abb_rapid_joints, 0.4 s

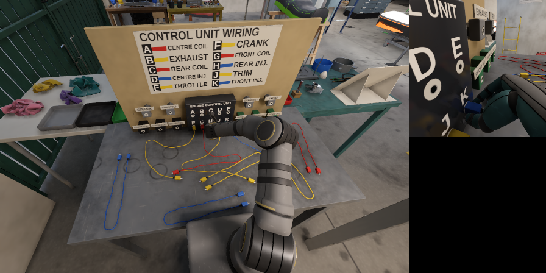R joints 26 59 42 93 63 -65 6, 640 -63 64, 74 -2 -68, -2 -100 0, 6, tips 11 27 104, 13 55 105, 6 37 53. Torso joints 587. Base. Head -8 49. Camera 17 148 706, 65 -9 -75, -14 -99 0
MoveAbsJ [25.8,58.9,41.6,92.9,62.8,-64.7,5.7], vmax, fine, tool0;
g_MoveTo 6.4;
Set_thumb [10.8,27.5,103.6];
Set_index [13.0,55.5,105.3];
Set_middle [5.6,37.4,52.6];
Set_torso [587.1];
Set_base [0.0,0.0,0.0];
Set_head [-8.1,49.0];

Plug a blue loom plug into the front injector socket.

g_MoveTo 18.1;
Set_thumb [12.3,18.7,104.6];
Set_index [13.0,60.9,105.3];
Set_middle [5.6,36.9,60.5];
Set_base [-0.2,-0.2,0.0];
